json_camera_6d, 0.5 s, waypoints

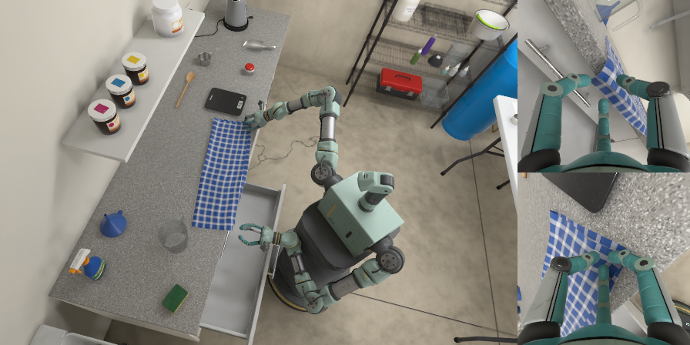R -65 -272 1799, -72 19 67, 65 53 55, 16, tips 0 -16 147, 14 8 146, -14 8 147. L -77 278 1517, -98 -20 8, 3 -52 -86, 44, tips 0 30 147, 26 -15 147, -26 -15 147. Camera 2348, 10 -50 -86
{"right": {"position": [-0.065, -0.272, 1.799], "rotation": [0.254, -0.825, 0.505, 0.646, 0.533, 0.546], "gripper": 0.016, "thumb": [0.000, -0.016, 0.147], "index": [0.014, 0.008, 0.146], "middle": [-0.014, 0.008, 0.147]}, "left": {"position": [-0.077, 0.278, 1.517], "rotation": [-0.217, 0.832, -0.510, 0.034, -0.516, -0.856], "gripper": 0.044, "thumb": [0.000, 0.030, 0.147], "index": [0.026, -0.015, 0.147], "middle": [-0.026, -0.015, 0.147]}}

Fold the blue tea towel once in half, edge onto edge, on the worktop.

{"right": {"position": [-0.065, -0.272, 1.799], "rotation": [0.254, -0.825, 0.505, 0.646, 0.533, 0.546], "gripper": 0.017, "thumb": [0.000, -0.016, 0.147], "index": [0.014, 0.009, 0.147], "middle": [-0.014, 0.009, 0.147]}, "left": {"position": [-0.085, 0.270, 1.529], "rotation": [-0.217, 0.833, -0.510, 0.098, -0.501, -0.860], "gripper": 0.044, "thumb": [0.000, 0.030, 0.147], "index": [0.026, -0.016, 0.147], "middle": [-0.026, -0.015, 0.147]}}
